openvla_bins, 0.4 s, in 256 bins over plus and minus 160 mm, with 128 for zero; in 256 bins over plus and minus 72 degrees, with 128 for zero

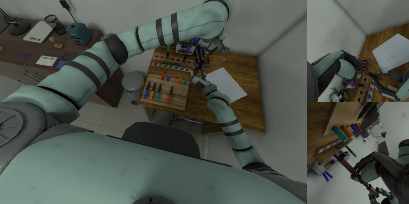R 236 -172 530, 24 -92 32, -97 -22 10, 10, tips 12 27 104, 17 50 105, 3 50 105. L 236 -210 437, 5 32 95, -75 63 -17, 9, tips 12 -29 105, 20 -50 106, 5 -51 106. Base. Camera 577, -3 -35 -94

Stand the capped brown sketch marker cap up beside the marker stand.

128 128 128 128 128 128 0 127 128 128 128 128 128 128 128 128 128 129 131 128 128 128 0 128 128 128 128 128 128 128 129 127 128 128 128
